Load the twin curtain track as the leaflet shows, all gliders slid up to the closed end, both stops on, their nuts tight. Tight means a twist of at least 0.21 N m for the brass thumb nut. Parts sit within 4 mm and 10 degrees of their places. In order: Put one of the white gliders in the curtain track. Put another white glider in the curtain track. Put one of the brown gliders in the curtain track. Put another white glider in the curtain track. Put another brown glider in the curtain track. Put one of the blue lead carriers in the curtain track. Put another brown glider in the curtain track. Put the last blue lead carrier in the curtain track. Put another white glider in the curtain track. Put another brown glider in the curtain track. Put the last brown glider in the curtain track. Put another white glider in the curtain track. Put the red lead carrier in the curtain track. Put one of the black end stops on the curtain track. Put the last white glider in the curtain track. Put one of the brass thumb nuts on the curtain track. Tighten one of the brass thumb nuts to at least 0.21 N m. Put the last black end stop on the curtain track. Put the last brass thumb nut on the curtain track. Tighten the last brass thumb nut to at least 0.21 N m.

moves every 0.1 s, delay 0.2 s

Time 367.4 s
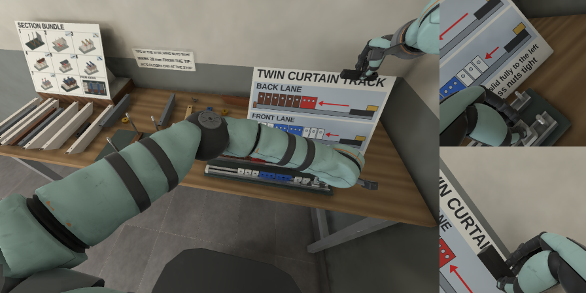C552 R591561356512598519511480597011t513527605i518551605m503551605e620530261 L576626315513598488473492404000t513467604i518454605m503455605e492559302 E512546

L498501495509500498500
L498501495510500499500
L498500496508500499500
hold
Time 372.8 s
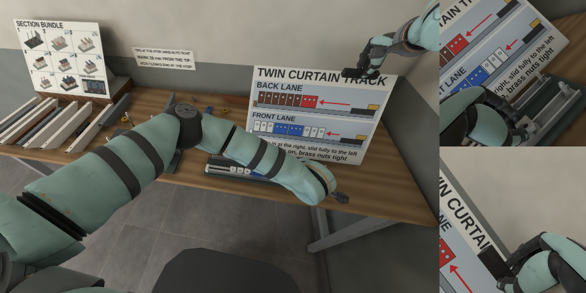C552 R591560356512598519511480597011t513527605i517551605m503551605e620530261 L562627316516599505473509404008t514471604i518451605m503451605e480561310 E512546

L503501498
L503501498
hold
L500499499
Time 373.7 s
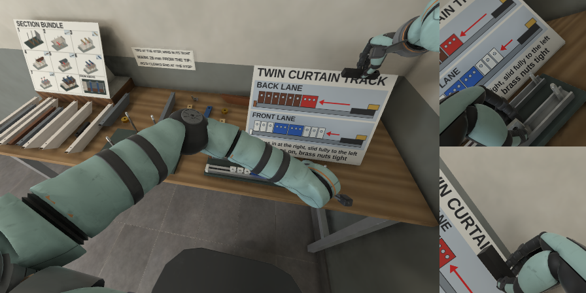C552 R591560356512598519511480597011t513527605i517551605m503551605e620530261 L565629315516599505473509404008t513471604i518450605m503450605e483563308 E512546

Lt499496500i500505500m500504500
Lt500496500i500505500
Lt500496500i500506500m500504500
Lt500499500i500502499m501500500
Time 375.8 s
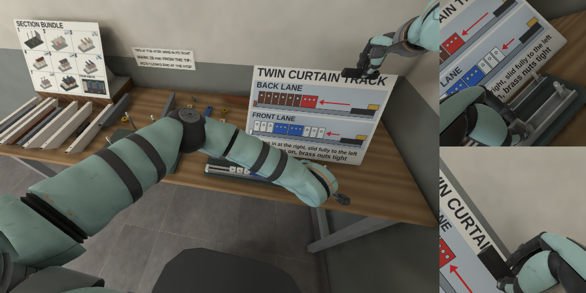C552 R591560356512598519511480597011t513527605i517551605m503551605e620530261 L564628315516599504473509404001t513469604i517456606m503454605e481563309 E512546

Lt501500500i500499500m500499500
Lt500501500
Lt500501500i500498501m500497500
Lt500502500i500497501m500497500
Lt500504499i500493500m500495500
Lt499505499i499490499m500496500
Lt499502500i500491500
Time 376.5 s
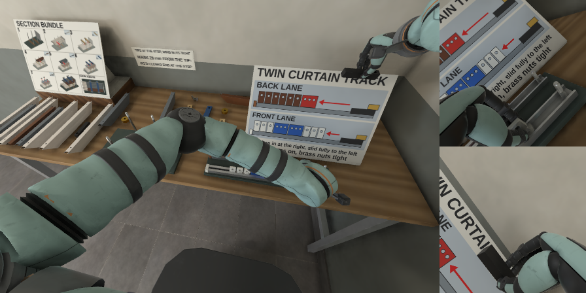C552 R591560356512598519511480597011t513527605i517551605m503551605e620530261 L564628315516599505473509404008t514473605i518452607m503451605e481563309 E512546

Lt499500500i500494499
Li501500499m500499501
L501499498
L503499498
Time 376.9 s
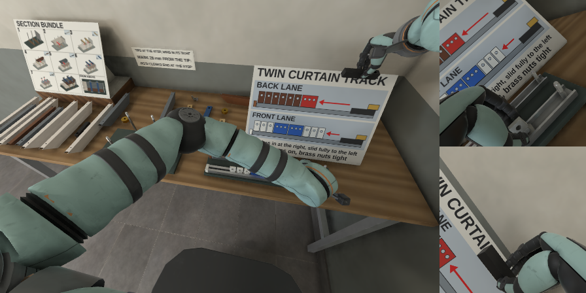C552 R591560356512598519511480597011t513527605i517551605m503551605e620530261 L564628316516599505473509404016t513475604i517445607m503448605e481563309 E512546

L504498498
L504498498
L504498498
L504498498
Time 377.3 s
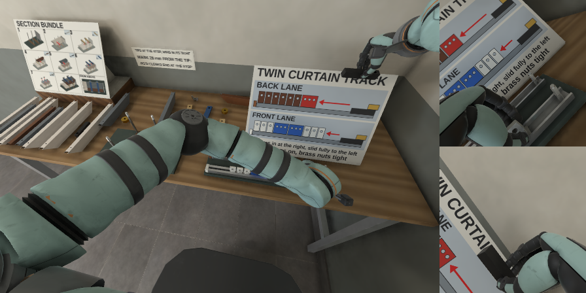C552 R591560356512598519511480597011t513527605i517551605m503551605e620530261 L566629315515599504473509404014t512474604i518447606m503447606e483563308 E512546

L504498498
L505498498
L505498498
L504499497
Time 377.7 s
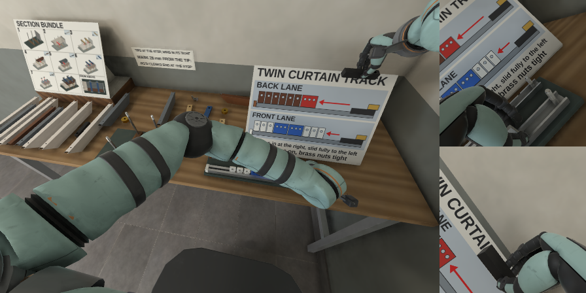C552 R591560356512598518511480597011t513527605i517551605m503551605e620530261 L568629314515599504472509404014t512474604i518447606m503447606e485563307 E512546

L503499496
L503499495
L502499495
L501499495
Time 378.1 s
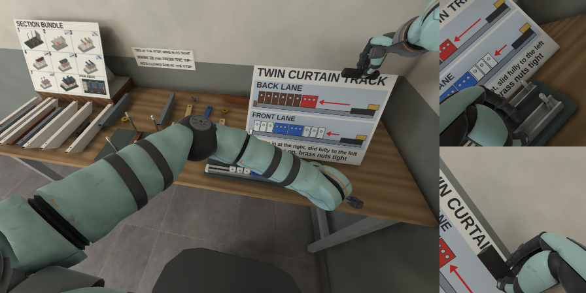C552 R591560356512598519511480597011t513527605i517551605m503551605e620530261 L570629313515599505473509404014t512474604i518447606m503447606e487564305 E512546

L500499494
L499499494
L498499494
L498501495
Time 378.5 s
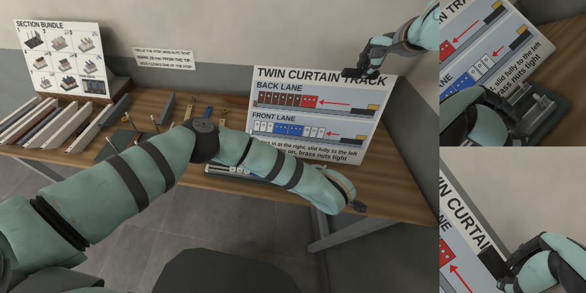C552 R591560356512598519511480597011t513527605i517551605m503551605e620530261 L571629311516599505473509404014t512474604i518447606m503447606e488564304 E512546

L499502496
Rt499510497i500494498 L499503497
L499503498
L499502499
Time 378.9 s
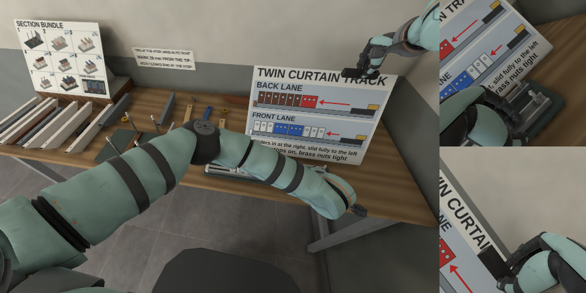C552 R591560356512598519511480597011t513527605i517551605m503551605e620530261 L571630310516599505472509404014t512474604i518447606m503447606e488565303 E512546

hold
hold
hold
L497499500
L495498501
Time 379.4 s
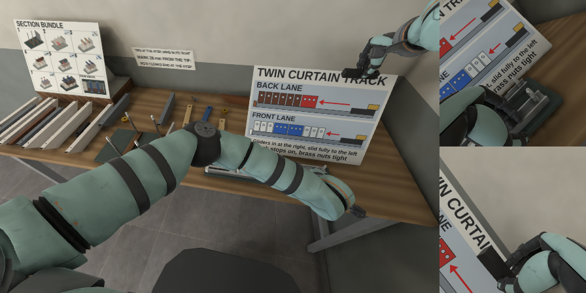C552 R591560356512598519511480597011t512527605i518551605m503551605e620530261 L571631310516599505473509404014t512474604i518447606m503447606e488566303 E512546

L494498501
L493498500
L493498500
L493498500
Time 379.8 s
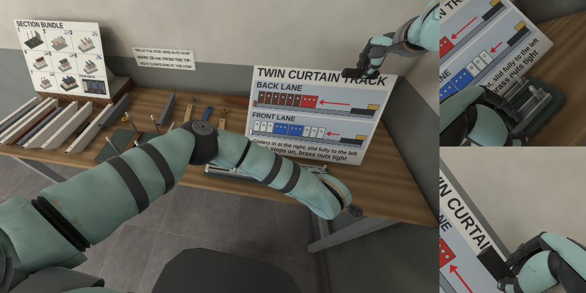C552 R591560356512598519511480597011t512527605i518551605m503551605e620530261 L569631310516599505473509404014t512474604i518447606m503447606e487566304 E512546

L495497501
L497495500
Rt501510497m501495498 L499493499e501494501
L500492500
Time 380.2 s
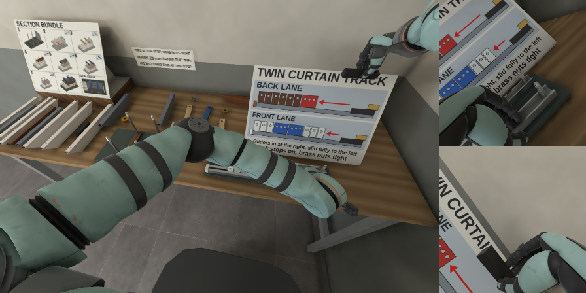C552 R591560356512598519511480597011t512527605i518551605m503551605e620530261 L568631311516599505473509404014t512474604i518447606m503447606e485566305 E512546

L500493500
hold
hold
hold
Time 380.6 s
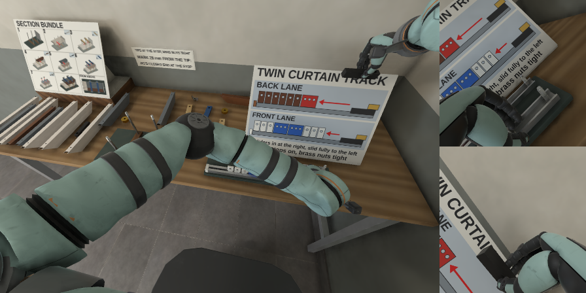C552 R591560356512598519511480597011t512527605i518551605m504551605e620530261 L568629311516599505473509404014t512474604i518447606m503447606e486563306 E512546

L498499499
L496499499
L494498500
L494498500
L493499500
L493499500
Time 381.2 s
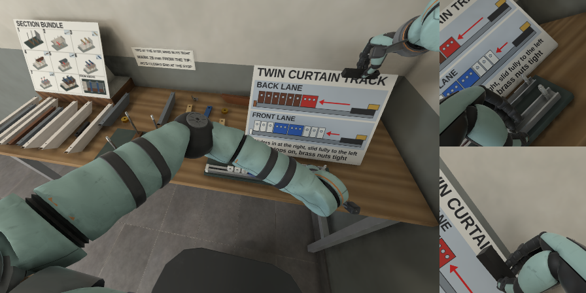C552 R591560356512598519511480597011t512527605i518551605m504551605e620530261 L567629311516599505472509404014t512474604i518447606m503447606e485563307 E512546

L493498500
Rt502511497 L493498501
L494498501
L494498500
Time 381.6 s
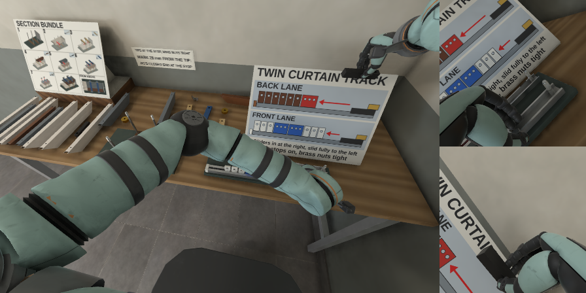C552 R591560356512598519511480597011t512527605i518551605m504551605e620530261 L564629311516599505473509404014t512474604i518447606m503447606e482563308 E512546

L493499500
L493499500
L493498500
L493498500
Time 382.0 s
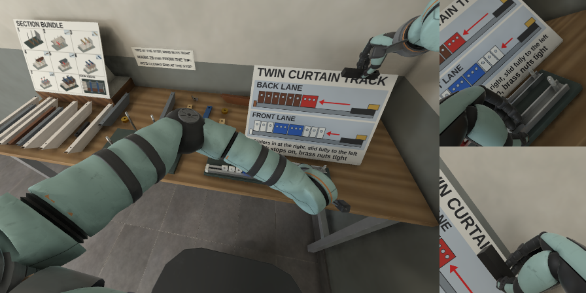C552 R591560356512598519511480597011t513527605i518551605m504551605e620530261 L562629312516599505472509404014t512474604i518447606m503447606e481563309 E512546

L493499500
L493499501
L493499501
L494498500
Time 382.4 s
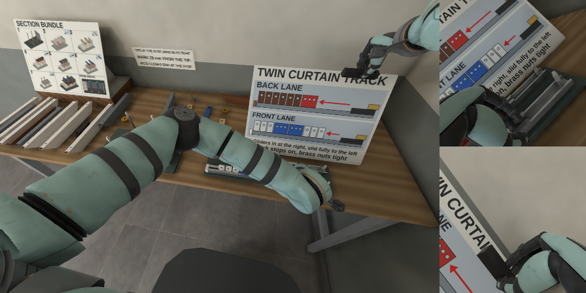C552 R591560356512598519511480597011t513527605i518551605m504551605e620530261 L559629312516599505472509404014t512474604i518447606m503447606e478563310 E512546

L494498500
L493499500
L493499500
L493498500
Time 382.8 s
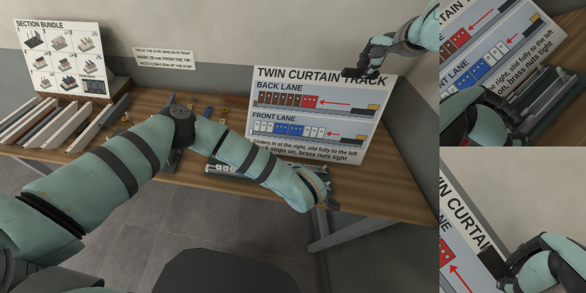C552 R591560356512598519511480597011t513527605i518551605m504551605e620530261 L557629313516599505472509404014t512474604i518447606m503447606e476563312 E512546

L493498500
L493498500e497496502
L493498500
L494499500
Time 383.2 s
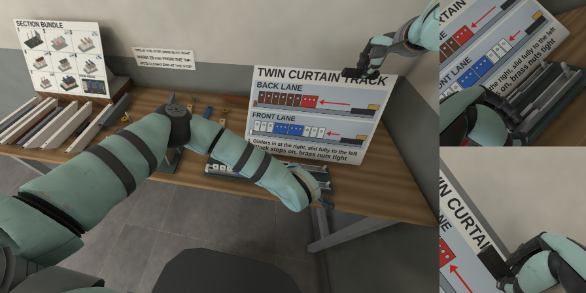C552 R591560356512598519511480597011t513527605i518551605m504551605e620530261 L555629313516599505472509404014t512474604i518447606m503447606e474563313 E512546

L494499500
L493498500
L493498500
hold
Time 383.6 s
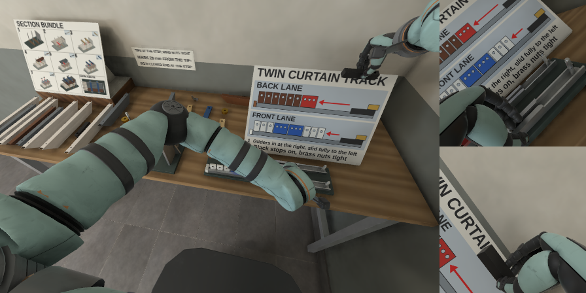C552 R591560356512598519511480597011t513527605i518551605m504551605e620530261 L552629314516599505472509404014t512474604i518447606m503447606e472562314 E512546

hold
Lm500500499
hold
hold
L497499500
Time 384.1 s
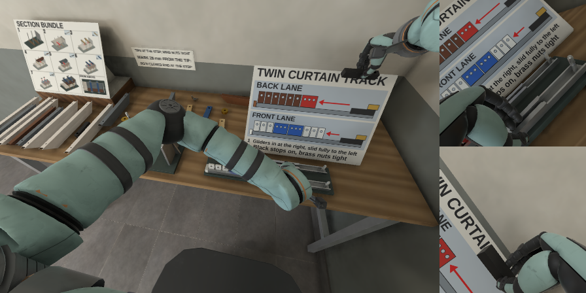C552 R591560356512598519511480597011t513527605i518551605m504551605e620530261 L551629314516599505472509404015t512474604i518447606m503447605e471562314 E512546

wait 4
Lm500500501
hold
hold
R498498498 L499497499
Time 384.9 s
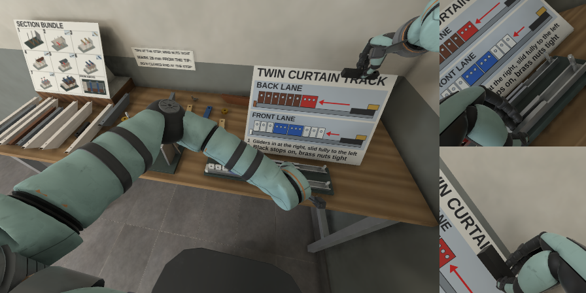C552 R591560356512598519511480597011t513527605i518551605m504551605e620530261 L550629314516599505472509404015t512474604i518447606m504447605e471562314 E512546

L501494499
R498499497 L503489499
R498499496 L503485499
R498499496 L502481498
R498499496 L499478499
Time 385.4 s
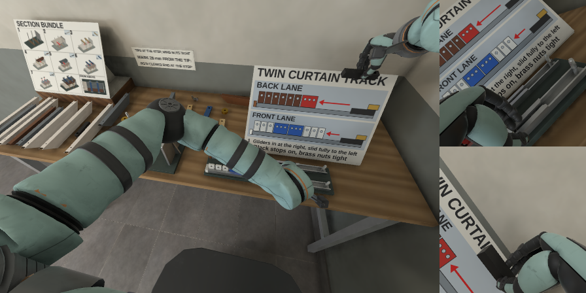C552 R591560355512598519511480597011t513527605i518551605m504551605e620530260 L552627314516599505473509404015t512474604i518447606m504447606e472561314 E512546

R498499495 L491478504
R497501494 L481478509500499501500
R495507490498500500500 L470479513499499502500e474481510
R493514486496501500500 L462480517499499502500
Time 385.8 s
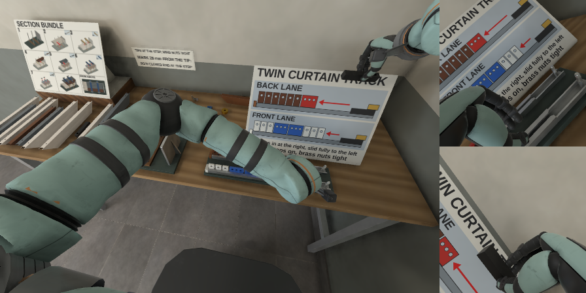C552 R591561353512597519511480597011t513527605i518551605m504551605e621530259 L550617315515599505473509404015t512474604i518447606m503447606e468554317 E512546

R491520482496501500500 L459480519499498502500
R489524479495501499500 L459480520499498503500t500503501i500497500m500497500
R490525478494502499500 L459481520499499503500t500508501i500492500m500491500
R491525478494502500500 L458482521499499503500t500513500i500487499m500486499
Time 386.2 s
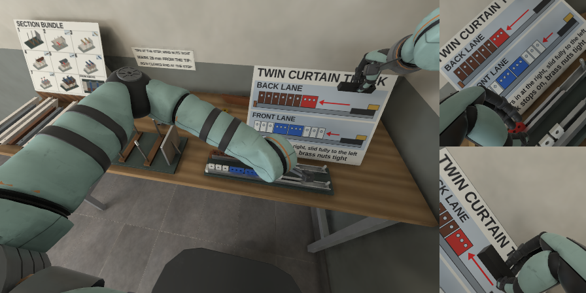C552 R588569347513598514512485598011t513527605i518551605m504551605e623532257 L534609323513599504474507404015t512474604i518447606m503447606e451546321 E512546

R490525478495501500500 L458481521499498503500t500517500i500484500m500485500
R489526479495501500500 L459481522499498503500t500518500i500482500m500483500
R490526479494501500500 L462485526499498503500t500519500i500482500m500482500
R491525480494501500500 L466489531499499503500t501518499i500485500m500481500
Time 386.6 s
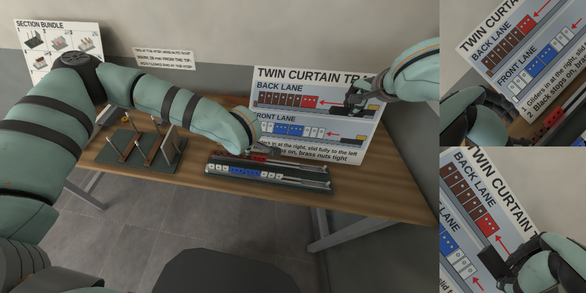C552 R585579339513599507514491599011t513527605i518551605m504551605e624533256 L518602331509600503476505403039t512486605i518435605m503434605e437541321 E512546

R492526484496501500500 L469492536499499503500t501513498i500490499
R494528488498501499500 L470495538499498502500i500493498
R496528492 L471496539499498502500t500503499
R497528495499500500500 L472496539500499502500i500498499
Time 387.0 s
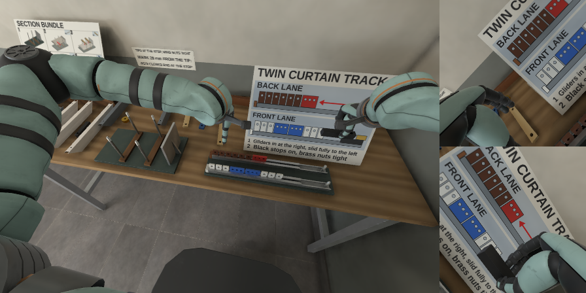C552 R581593330514599499516499599011t513527605i518551605m504551605e625538257 L502597347505600501478502403081t513509604i518414605m503412606e420538317 E512546

R497529496 L474496539500499502500
R497528496 L478498539500499502500e499501500
R498525496e498512504 L489502539
R499521497 L500506539
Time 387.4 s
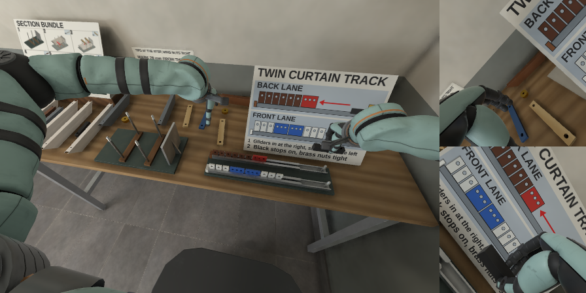C552 R580604328514599498516500599011t513527605i518551605m504551605e625544258 L491596363502600499479500402081t513511603i518411604m503411606e415539315 E512546

R499516498 L507508540
R499515498 L509510538
R500510499 L508507531
R500506499 L506505521
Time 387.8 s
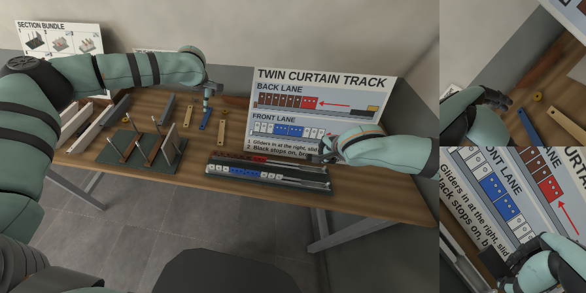C552 R579616327514599497516500599011t513527605i518551605m504551605e624550259 L490600383501600499480499402081t513511603i518411604m503411606e425544319 E512546

R499502499 L503502510
hold
R499498498
hold
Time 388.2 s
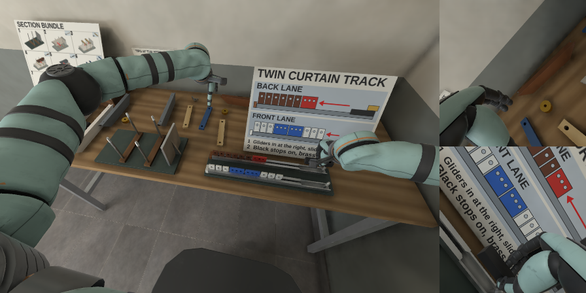C552 R579619327514599498516500599011t513527605i518551605m504551605e623552259 L492603391501600499480499402081t513511603i518411604m503411606e430547320 E512546

hold
hold
L501499499
hold
hold
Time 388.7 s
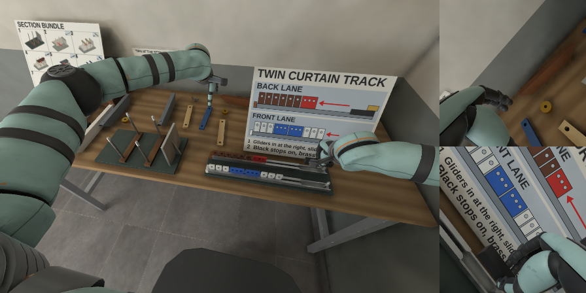C552 R579619327514599498516500599011t513527605i518551605m504551605e624552259 L492603391501600500480500402081t513511603i518411604m503411606e431547320 E512546

hold
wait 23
Rt500511497i499495499
hold
hold
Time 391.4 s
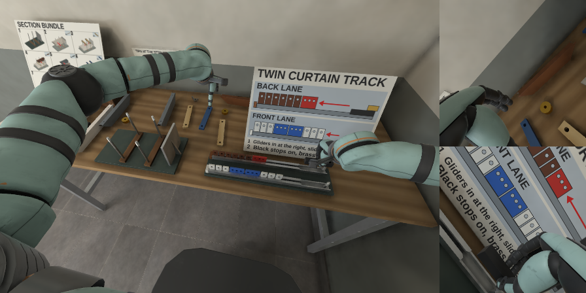C552 R579619327514599498516500599011t513527605i518551605m504551605e624552259 L493603391501600500480500402081t513511603i518411604m503411606e431547320 E512546

hold
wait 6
Rt499510497
hold
hold
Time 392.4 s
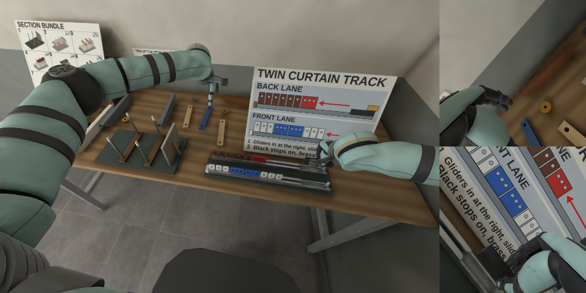C552 R579619327514599498516500599011t513527605i517552606m504551605e624552259 L493603391501600500480500402081t513511603i518411604m503411606e431547320 E512546

hold
hold
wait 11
R499499499501499501500
R499501498503498502500
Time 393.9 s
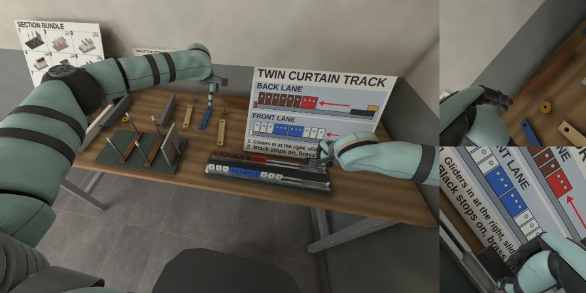C552 R579619327514599498516500599011t513527605i517552606m504551605e624552259 L493603391501600500480500402081t513511603i518411604m503411606e431547320 E512546

R499502498504498502500
R499502498
R499502499
R500502499
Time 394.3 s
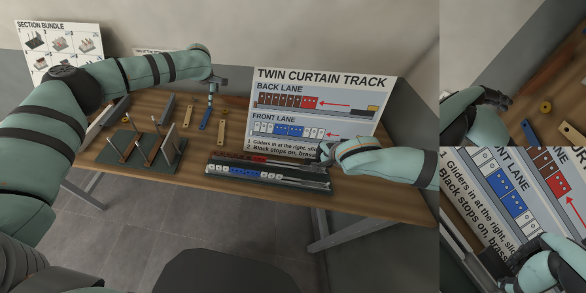C552 R579620327512599502514497599011t512527605i517552606m504551605e625553258 L493603391501600500480500402081t513511603i518411604m503411606e431547320 E512546

R500502499
R499503499
R499504499
R499504499
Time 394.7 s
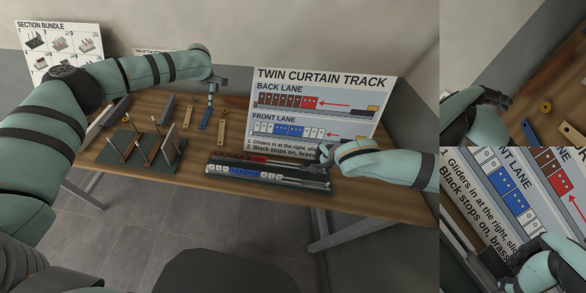C552 R579622327512599502514497599011t512527605i517552606m504551605e625554258 L493603391501600500480500402081t513511603i518411604m503411606e431547320 E512546

R499504499
R499504499
R500504499
R500503499
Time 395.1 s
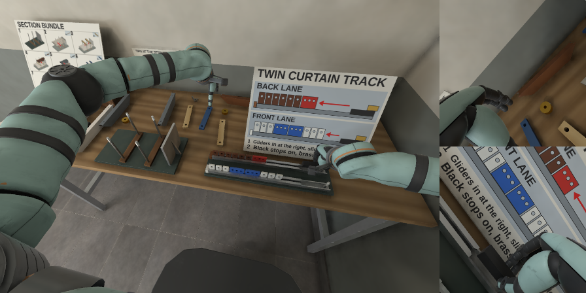C552 R579625327512599502514497599011t512527605i517552606m504551605e624556258 L493603391501600500480500402081t513511603i518411604m503411606e431547320 E512546

R499502499
R499501499
hold
hold
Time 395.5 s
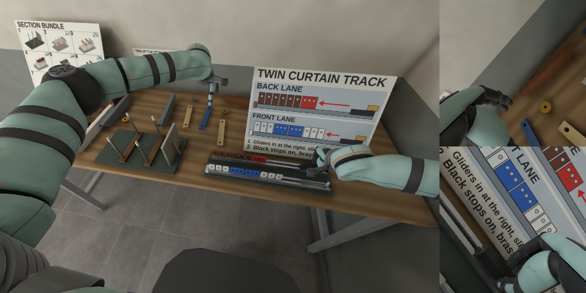C552 R579627327512599502514497599011t512527605i517552606m504551605e624557258 L493603391501600500480500402081t513511603i518411604m503411606e431547320 E512546

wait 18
Rt501509497i501494498
hold
hold
hold
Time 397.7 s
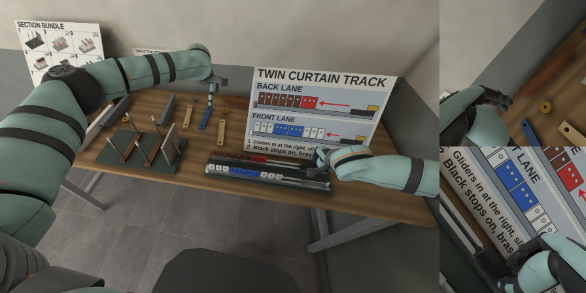C552 R579627327512599502514497599012t513527605i518551606m504551605e624557258 L493603391501600500480500402081t513511603i518411604m503411606e431547320 E512546

Rt501511497
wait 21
R500499499499500501500
R500500499499500502500
R499500499499501502500
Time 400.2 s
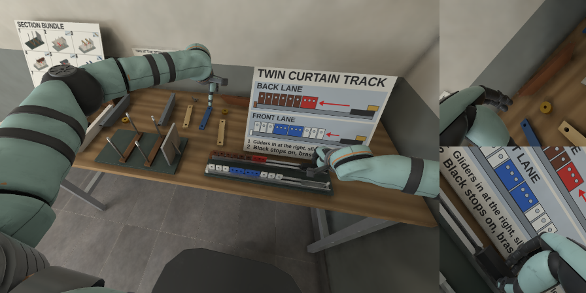C552 R579627327512599502514497599011t513527605i518551606m504551605e624557258 L493603391501600500480500402081t513511603i518411604m503411606e431547320 E512546

R499501499
R499501499500500500500
R499501499
R499501499
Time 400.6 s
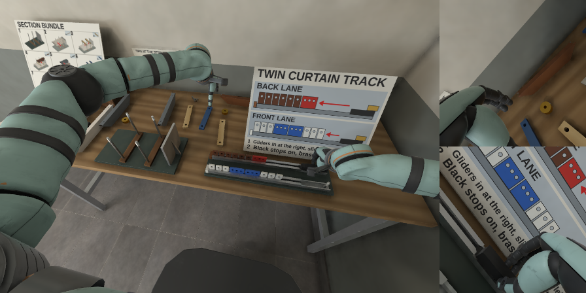C552 R579628327509600500515499599011t513527605i518551606m504551605e624557258 L493603391501600500480500402081t513511603i518411604m503411606e431547320 E512546

R499498499
Rt502511497i499495498
hold
hold
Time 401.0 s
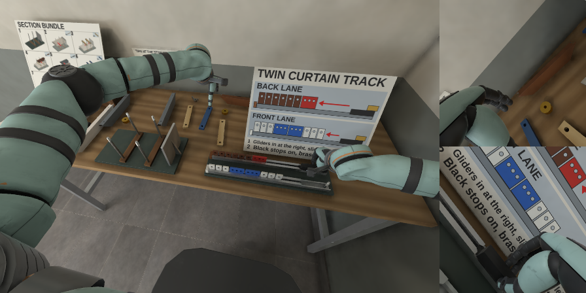C552 R579628327509600500515499599011t513527605i518551606m504551605e624557258 L493603392501600500480500402081t513511603i518411604m503411606e431547320 E512546

hold
hold
hold
hold
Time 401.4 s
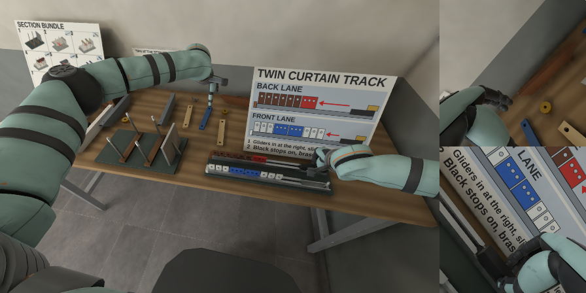C552 R579628327509600500515499599011t513527605i518551605m504551605e624557258 L493603391501600500480500402081t513511603i518411604m503411606e431547320 E512546

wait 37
R500498499501501500500
R500498499502502500500
R500499499
R499500499
R499500499
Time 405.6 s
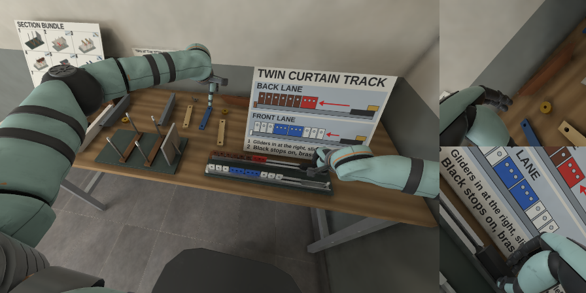C552 R579628327509600501516497599011t513527605i518552605m504551605e624557258 L493603391501600500480500402081t513511603i518411604m503411606e431547320 E512546

R499501499
R499502499
R500498499
hold
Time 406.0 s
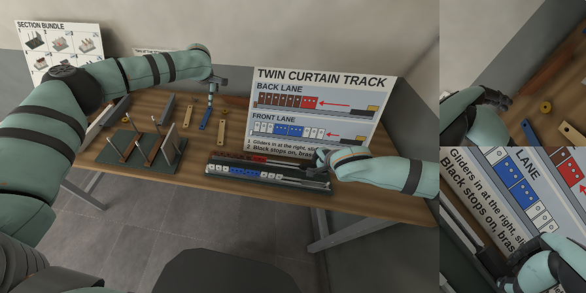C552 R579628327509600502516497599011t513527605i518551605m504551605e624558258 L493603392501600500480500402081t513511603i518411604m503411606e431547320 E512546

hold
hold
hold
hold
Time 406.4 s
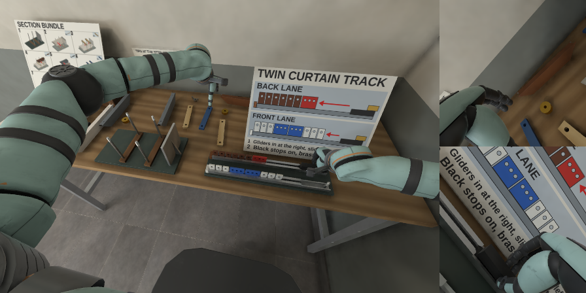C552 R579628327509600502516497599011t513527605i518552605m504551605e624558258 L493603391501600500480500402081t513511603i518411604m503411606e431547320 E512546

R499499499
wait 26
Rt500510497
hold
hold
hold
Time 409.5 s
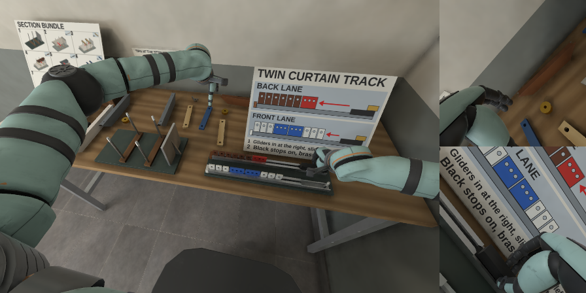C552 R579628327509600502516497599011t513527605i518552605m504551605e624558258 L493603391501600500480500402081t513511603i518411604m503411606e431547320 E512546

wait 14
R499498498501499500500
R499498497502498499500
hold
R499499498501499500500
R499499497
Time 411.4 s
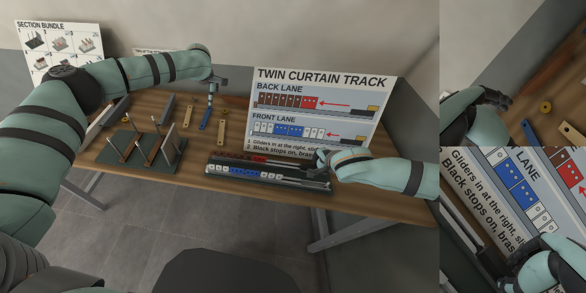C552 R579628327510599503515495599011t513527605i518552605m504551605e624558257 L493603391501600500480500402081t513511603i518411604m503411606e431547320 E512546

R500499498499499500500
R499498499500500500500
R499498498
hold
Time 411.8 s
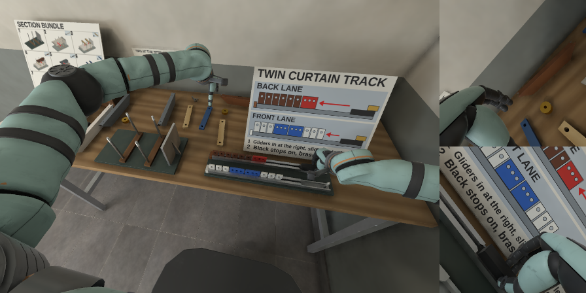C552 R579628326510599503513495599011t513528604i518552605m504552605e625558256 L493603391501600500480500402081t513511603i518411604m503411606e431547320 E512546

hold
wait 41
R499498498499500500500
R499499498
R499500499498500500500
